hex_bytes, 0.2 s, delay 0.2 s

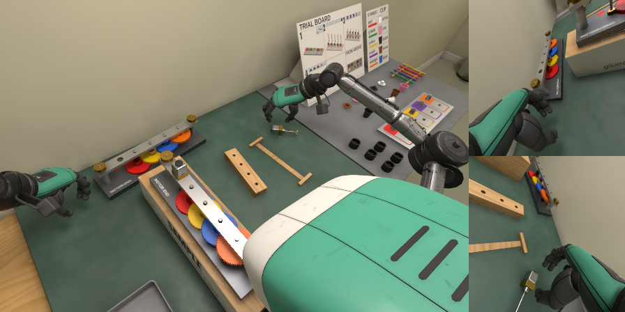R 193 557 666, 4 98 21, -99 1 12, 42, tips 15 18 124, 23 75 125, 6 75 125, -10 40 66, -21 39 60. L -329 562 320, 0 100 0, -26 0 -96, 32, tips 15 -23 124, 23 -70 125, 6 -70 126, -10 -41 66, -22 -40 59. Base. Camera 621, 6 75 66, 100 -8 0

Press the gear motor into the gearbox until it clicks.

7FD8037FB8008008008EB800800800800800800800800800800800800800800800800800800800800800AAA800800800800800800800800800800800800800800800800800800
